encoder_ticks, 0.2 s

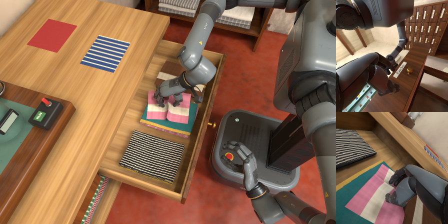R joints 79 21 -74 93 -136 79 -101, 474 158 694, 0 1 -100, 98 21 0, 32, tips 17 26 122, 26 72 124, 6 77 124, -15 77 121. L joints -65 97 -30 127 36 88 -50, 218 285 702, 89 -37 -26, 1 59 -81, 39, tips 17 -19 124, 26 -75 125, 6 -75 125, -15 -75 121. Torso joints 426. Camera 321 621 1491, 16 -46 -87, -95 -32 0
2947,2287,1207,3111,504,2947,896,32,17,26,122,26,72,124,6,77,124,-15,77,121,1314,3157,1704,3498,2453,3049,1479,39,17,-19,124,26,-75,125,6,-75,125,-15,-75,121,426

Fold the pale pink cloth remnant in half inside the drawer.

2944,2286,1202,3113,506,2949,899,39,16,20,123,26,74,125,6,73,125,-15,73,121,1314,3158,1704,3498,2454,3048,1480,40,16,-18,124,27,-75,125,6,-75,125,-15,-75,121,426
